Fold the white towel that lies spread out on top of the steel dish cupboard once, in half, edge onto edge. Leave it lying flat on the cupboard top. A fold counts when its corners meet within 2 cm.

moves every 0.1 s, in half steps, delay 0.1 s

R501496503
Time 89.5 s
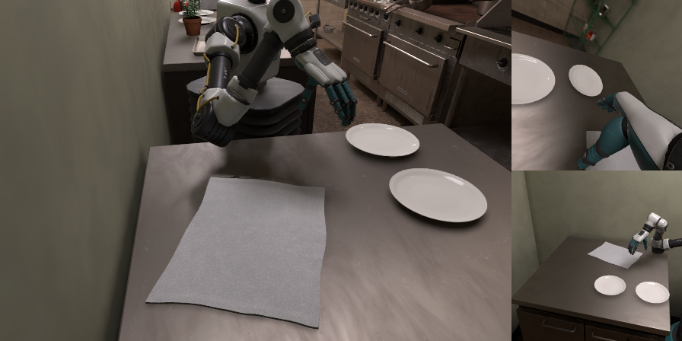C533 R540580431500600500582500443096t515488623i521606624m504606625r487607622l472604602e475597453

Rm500498500
Ri498500500m500481499r500489501l500498501
Ri496500500m500456485r500458494l502476507
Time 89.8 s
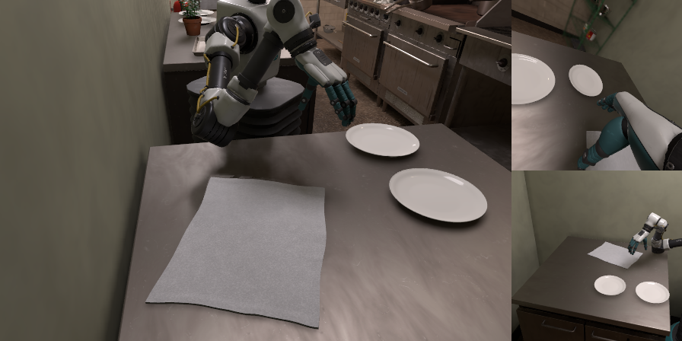C533 R540580431500600500582500443096t515488623i521606624m504605625r487606622l472604602e475597453

Ri495500500m502445462r502437467l506446496
Rm502458456r503449447l507439468
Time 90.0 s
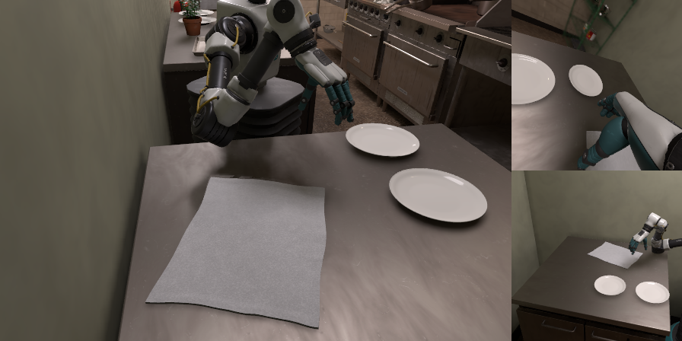C533 R540580431500600500582500443086t515488623i518605624m504573618r487578620l473590608e475597453

Ri498500500m502482469r502476456l505461455
Rr501496479l501489465
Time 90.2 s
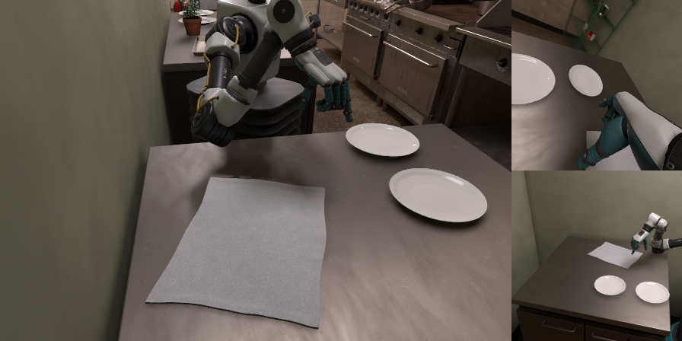C533 R540580431500600500582500443072t515488623i516604624m506545585r490540581l478542587e475597453

Rm500499494l500501483
Rm500500495r500500498
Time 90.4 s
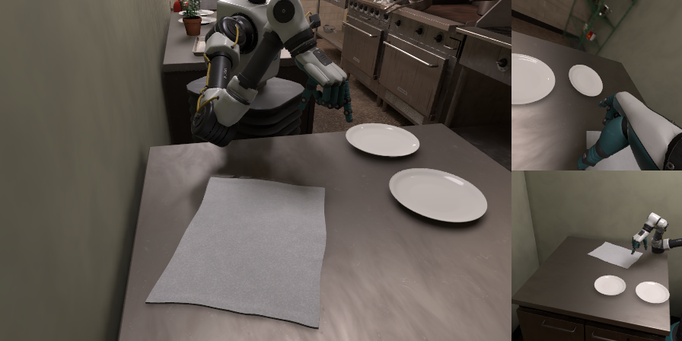C533 R540580431500600500582500443072t515488623i516605624m506544579r490539570l478539564e475597453

Rr500501496l501500497
R500498504
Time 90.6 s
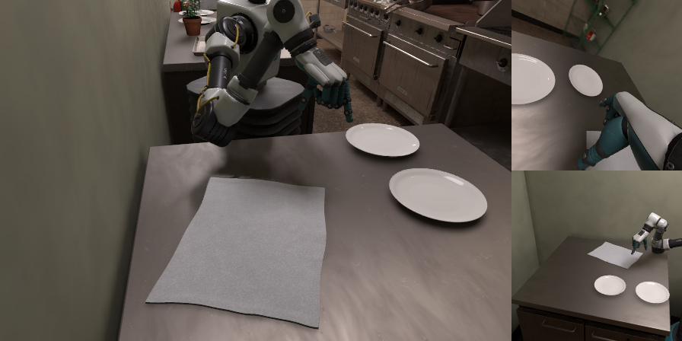C533 R540580431500600500582500443072t515488623i516605624m506544575r490539569l478539561e475597453

Rr500500498e485492504
Rr500500499e481490509
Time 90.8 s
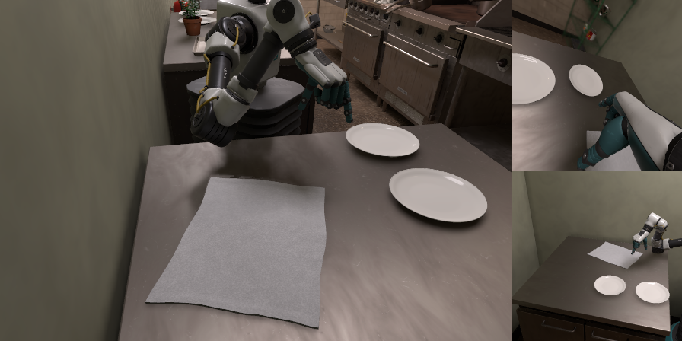C533 R540580431500600500582500443072t515488623i516605624m506544574r490540567l479539560e475597453

R501496503e478486509
Re477486511
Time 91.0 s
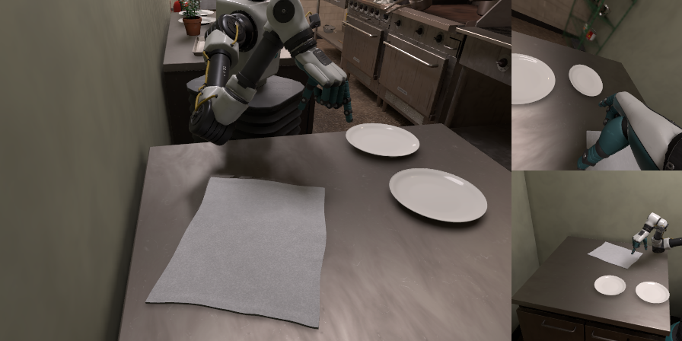C533 R540580431500600500582500443072t515488623i516605624m506544574r490540567l479539560e474596453

Re476484513
Re474480517
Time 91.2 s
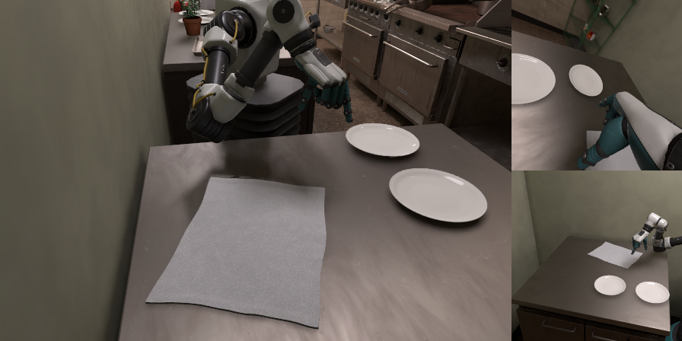C533 R540580431500600500582500443072t515488623i516605624m506544574r490540566l479539560e472595454

Re472478518
R501498503e471478519
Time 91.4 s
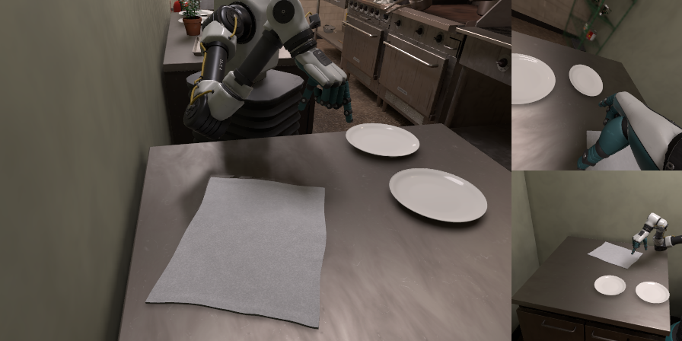C533 R540580431500600500582500443072t515488623i516605624m506544574r490540566l479539560e471594456

Re473478520
Re475476521
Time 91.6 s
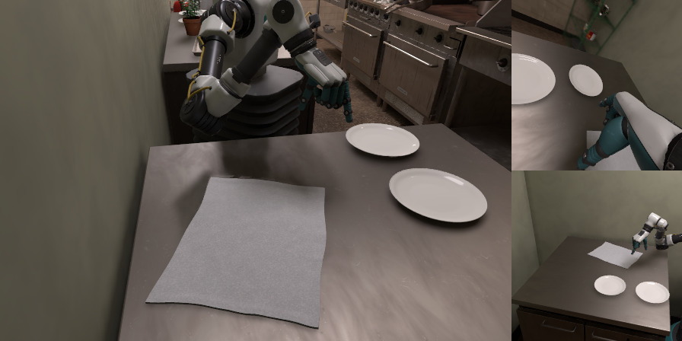C533 R540580431500600500582500443072t515488623i516605624m506544574r490540566l479539560e469591458

Re476476522
Re476476522
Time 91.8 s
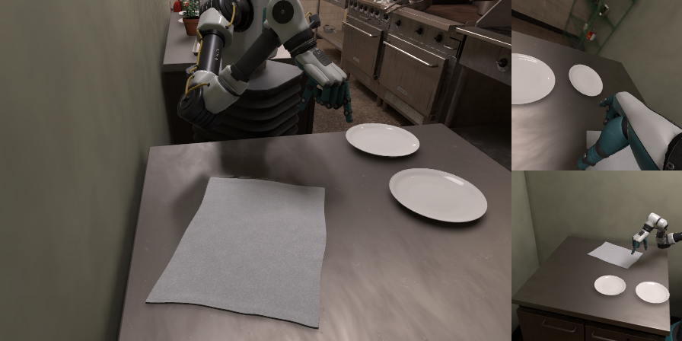C533 R540580431500600500582500443072t515488623i516605624m506544574r490540566l479539560e467589460

Re478476523
Re479474521
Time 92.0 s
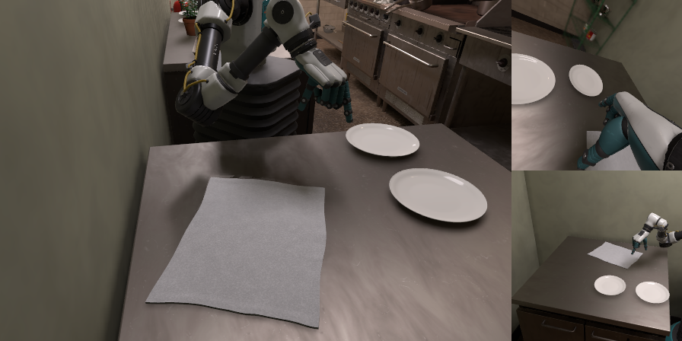C533 R540580431500600500582500443072t515488623i516605624m506544574r490540566l479539560e465587462

Re481476522
Re484476521
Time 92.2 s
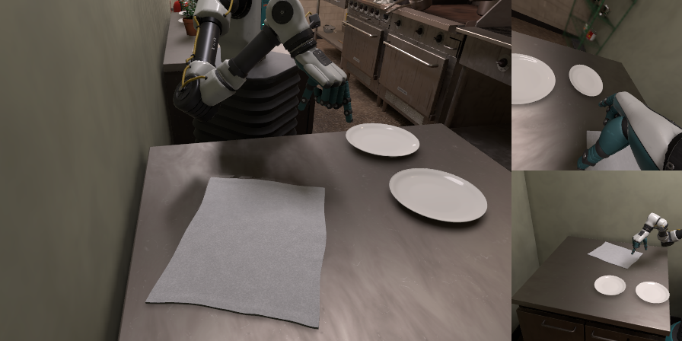C533 R540580431500600500582500443072t515488623i516605624m506544574r490540566l479539560e464585465

R501496503e484476521
Re484474521
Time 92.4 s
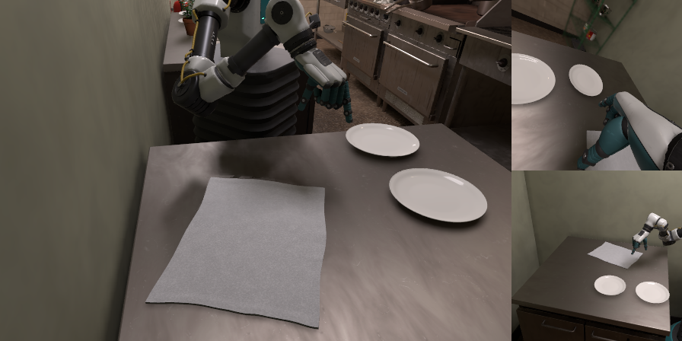C533 R540580431500600500582500443072t515488623i516605624m506544574r490540566l479539560e463583467

Re485474522
Re485474522
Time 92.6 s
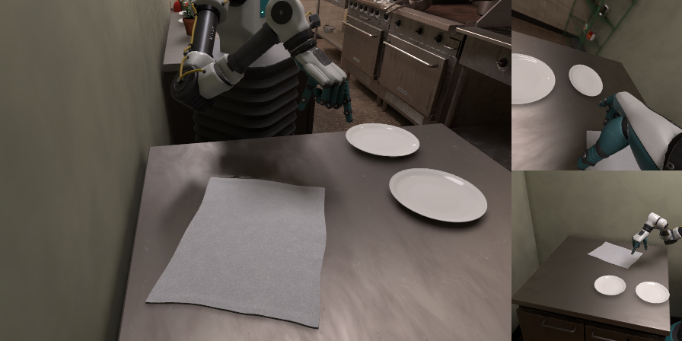C533 R540580431500600500582500443072t515488623i516605624m506544574r490540566l479539560e462581469

Re487478518
Re490482513
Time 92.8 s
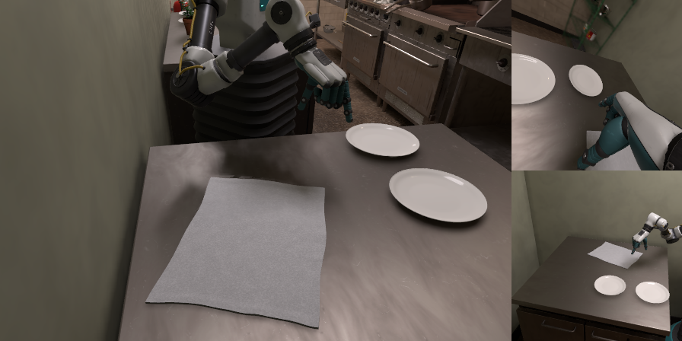C533 R540580431500600500582500443072t515488623i516605624m506544574r490540566l479539560e461578472

R501496503e491486509
Re493488506
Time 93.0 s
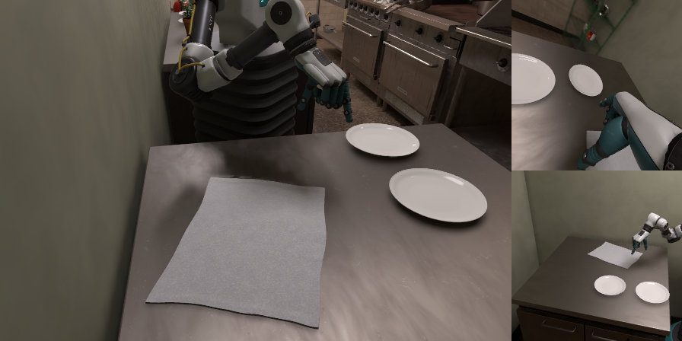C533 R540580431500600500582500443072t515488623i516605624m506544574r490540566l479539560e461577474

hold
Re493492501
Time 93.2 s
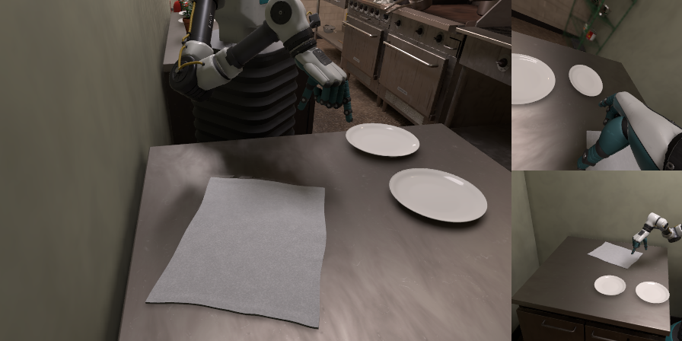C533 R540580431500600500582500443072t515488623i516605624m506544574r490540566l479539560e461576475

hold
hold
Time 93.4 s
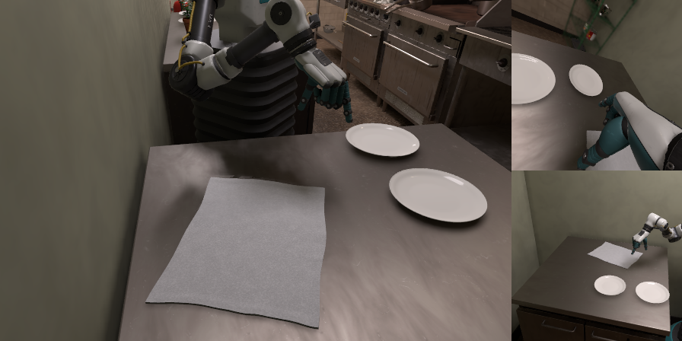C533 R540580431500600500582500443072t515488623i516605624m506544574r490540566l479539560e460575475

hold
hold
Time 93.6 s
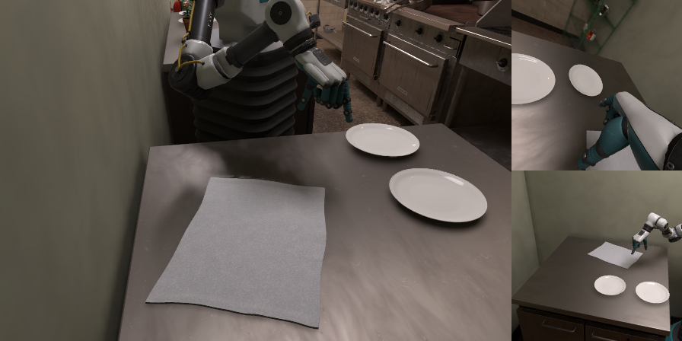C533 R540580431500600500582500443072t515488623i516605624m506544574r490540566l479539560e460575475

hold
R496508476497496501500t500509501i500491501
R492524447497494501500t500512501i500489501
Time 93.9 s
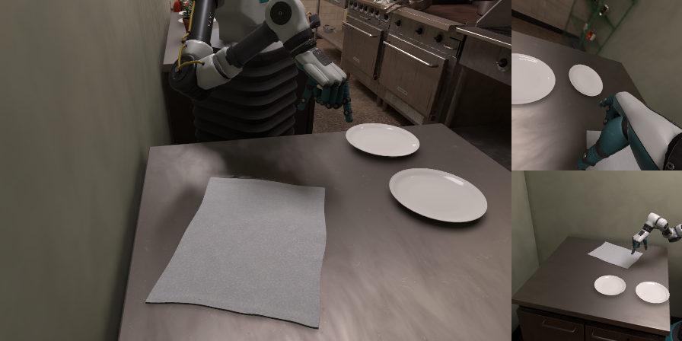C533 R540580431500600500582500443072t515488623i516605624m506544574r490540566l479539560e460575475

R487536425495490502500t500513501i500486501
R484538417495488502500t500512500i500487500
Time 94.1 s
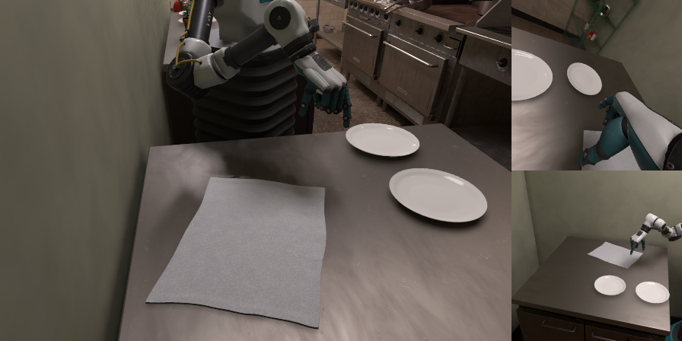C533 R539583426499600499583500444060t515495624i516597625m506544574r490540566l479539560e458573474

R482540412493486501500t500513500i500486500
R482542412492484503500t500513500i500488500
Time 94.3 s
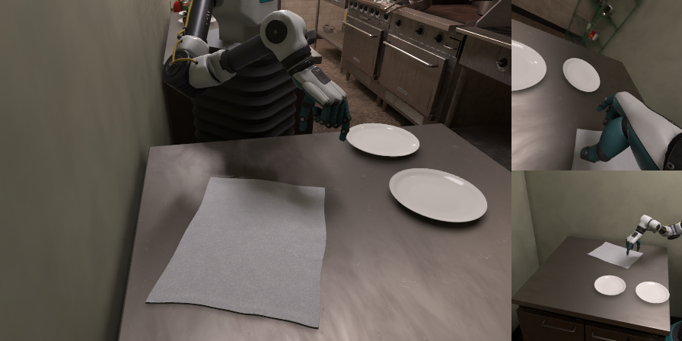C533 R537587417499600498586500448049t515502624i516589625m506544574r490540566l479539560e457571472

R484542413492484503500t500512500i500488500
R485542414492484503500t500511500i500489500
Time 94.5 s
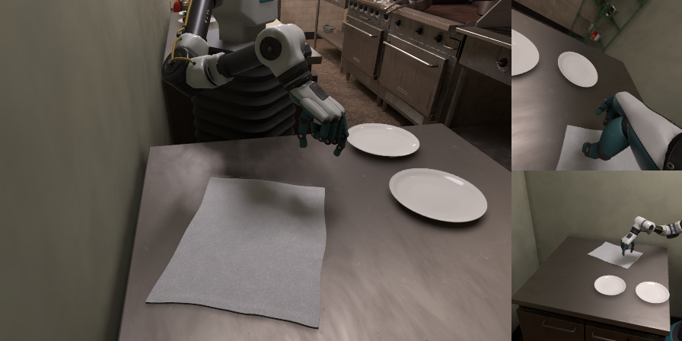C533 R535592408498600495588500453037t515511624i516581625m506544574r490540566l479539560e458570470

R484540413490482502500t500509500i500495500
R484540413490482502500t500502500i500496500
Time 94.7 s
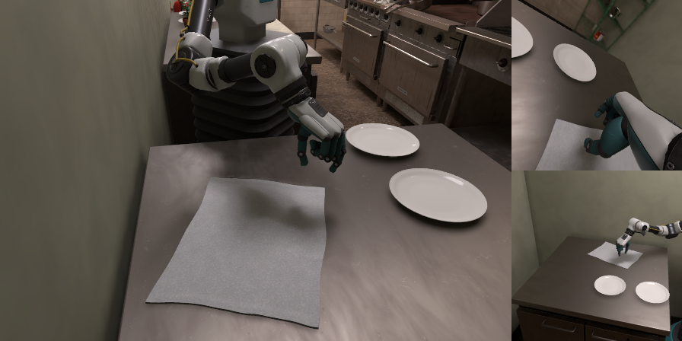C533 R534597398497600493591500458026t515517624i516574625m506544574r490540566l479539560e462569469

R483536419490484502500t500502500i499498500
R486534427492486503500t500502499i500496499
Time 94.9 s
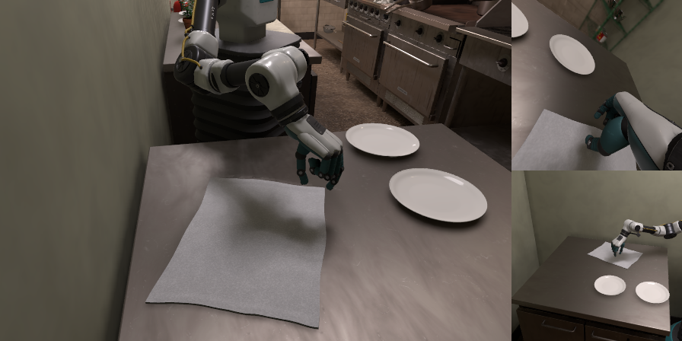C533 R532601389497599490593499464021t515521624i516572625m506544574r490540566l479539560e468567466

R488526437492486503500t501515497i501485497m500500498r500500498l500500498
R493520450492488503500t500506499i500494499m500500499r500500499l500500499
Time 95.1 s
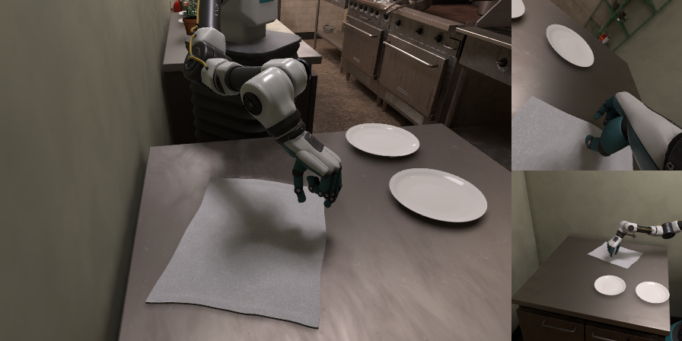C533 R530605380497599488595499469020t515522624i515570625m506544574r490540566l479539560e474563464

R493514463495492502500t501514497i501487497m500500497r500500497l500500498
R496506480t499493502i499509502m500500501r500500501l500500501
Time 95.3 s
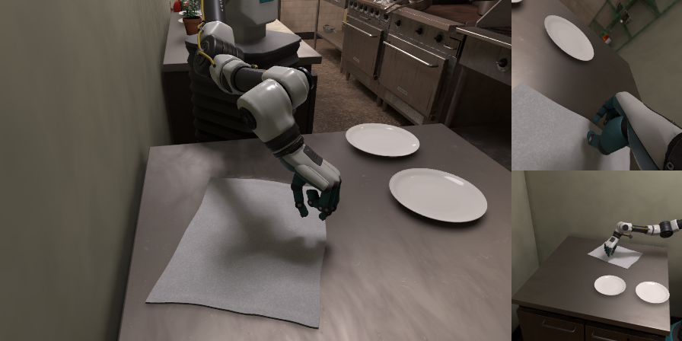C533 R529608374496599485596500473007t516530623i516561624m506544573r490540565l479539559e481558461

R499498497497498501500m500500502
Rm500500502
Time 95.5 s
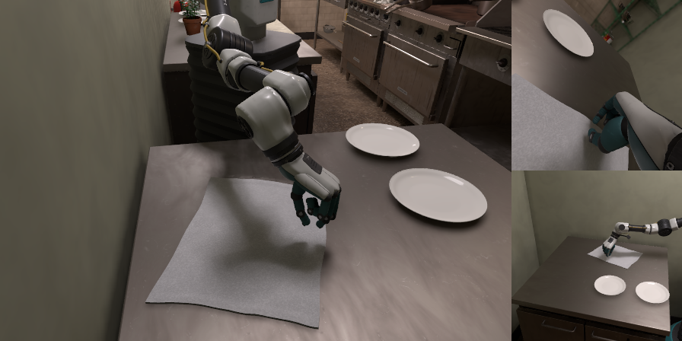C533 R529610371497599485597500475003t516533622i516559623m506544572r490540564l479539558e486554459

Rm500500501
hold
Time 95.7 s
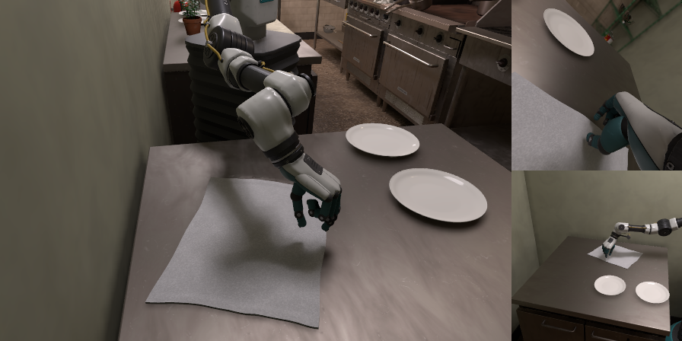C533 R529610371496599484597500475017t515525624i515569625m506544574r490540566l479539559e486554459

hold
R499512506
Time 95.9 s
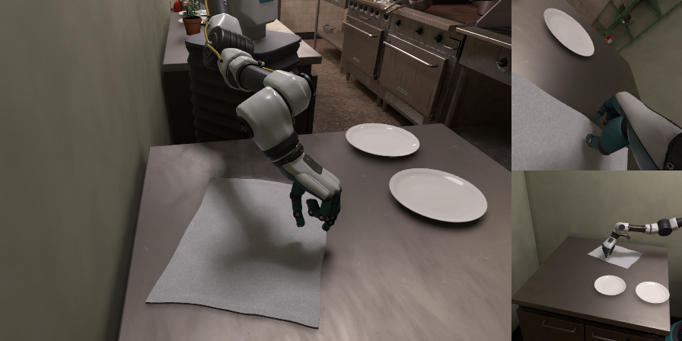C533 R529609371496599484597500475018t515524625i515570626m506544574r490540566l479539560e486554459

R498528508
R498532508
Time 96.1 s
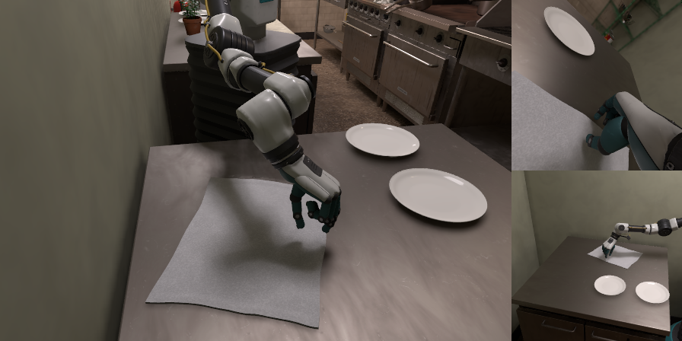C533 R529612371496599484597500475018t515524625i515570626m506544574r490540566l479539560e486554459

R498522504
R499510506
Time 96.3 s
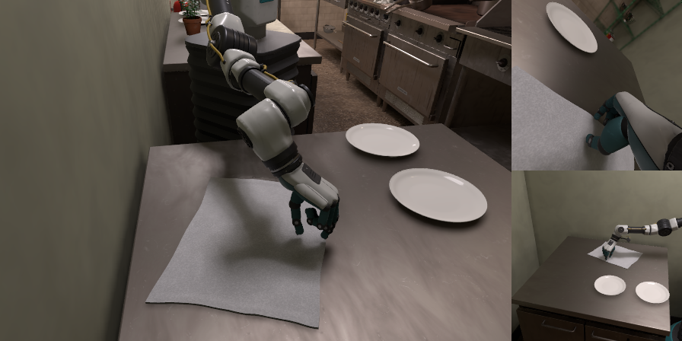C533 R528615371496599484597500475018t515524625i515570626m506544574r490540566l479539560e487553459

hold
hold
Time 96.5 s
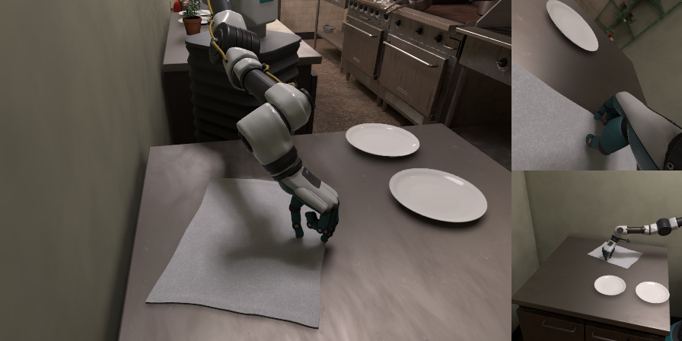C533 R529617371496599484597500475018t515524625i515570626m506544574r490540566l479539560e489551459

R497494505
hold
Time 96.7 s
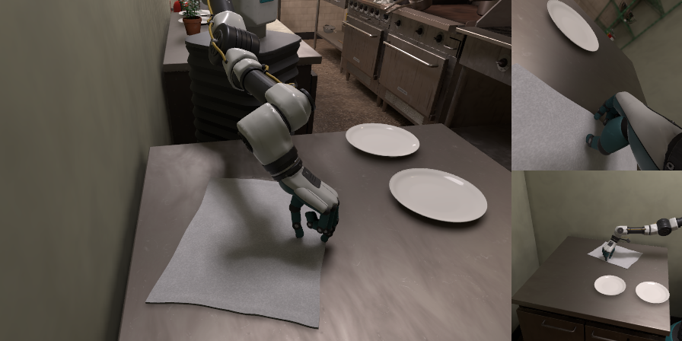C533 R529617371496599484597500475018t515524625i515570626m506544574r490540566l479539560e489552459

hold
hold
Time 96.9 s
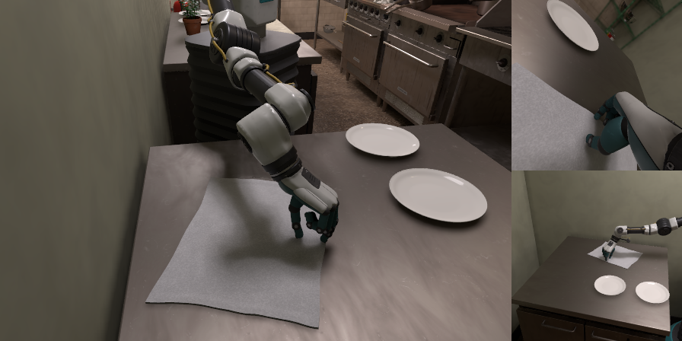C533 R528617371496599484597500475018t515524625i515570626m506544574r490540566l479539560e489551459

hold
R498496508
R498500508
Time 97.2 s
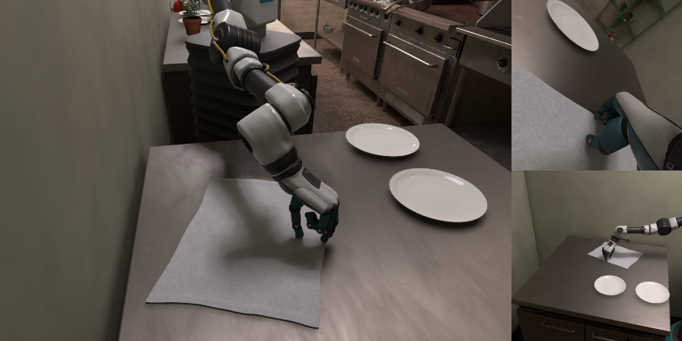C533 R529617371496599484597500475018t515524625i515570626m506544574r490540566l479539560e489551459

hold
hold
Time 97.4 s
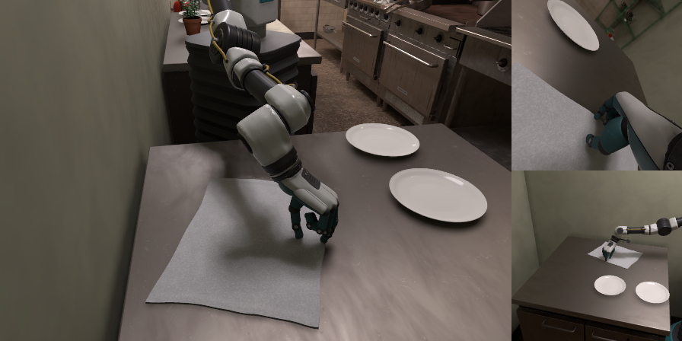C533 R528617371496599484597500475018t515524625i515570626m506544574r490540566l479539560e489551459

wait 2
Rt501500500
R499496506
R499500506
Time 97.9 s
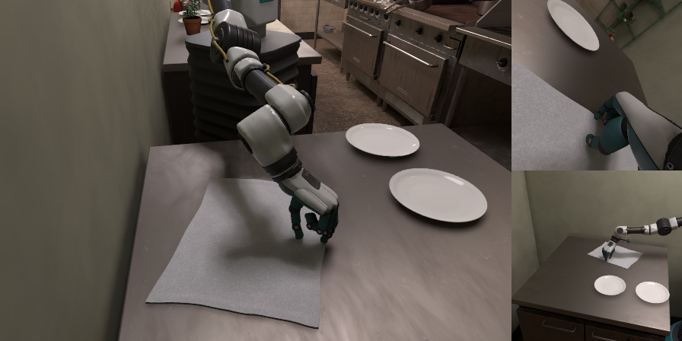C533 R529617371496599484597500475018t515524625i515570626m506544574r490540566l479539560e490551459

hold
Rt501500499
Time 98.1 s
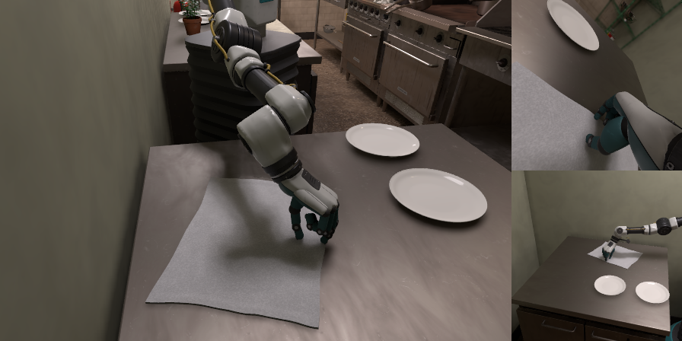C533 R529618371496599484597500475018t515523625i515570626m506544574r490540566l479539560e491550458

hold
hold
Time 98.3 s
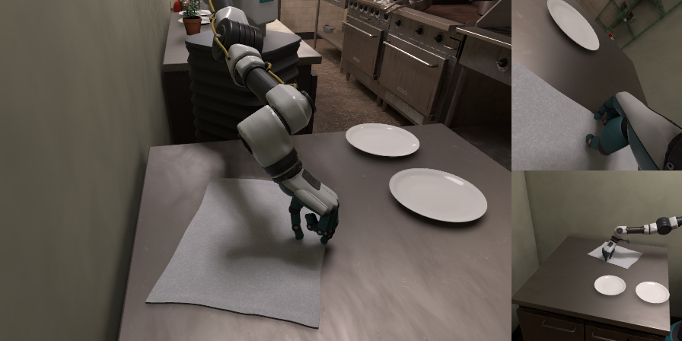C533 R529618371496599484597500475019t515523624i515570626m506544574r490540566l479539560e491549458

R498498508t500501500
Rt500503501i499495500
Ri500495500
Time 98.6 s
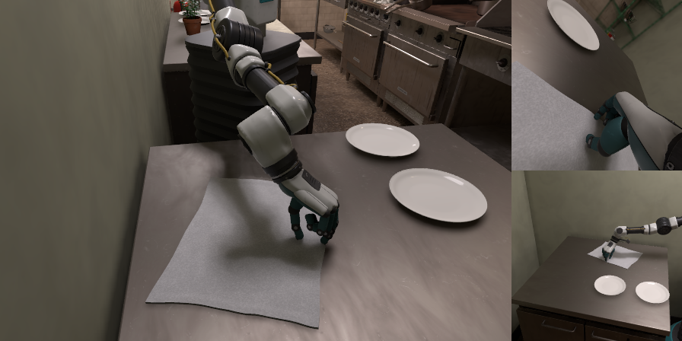C533 R529618371496599484597500475019t515523624i515570625m506544574r490540566l479539560e491549458

Rt500504500i500494500
Rt501506500i501494500
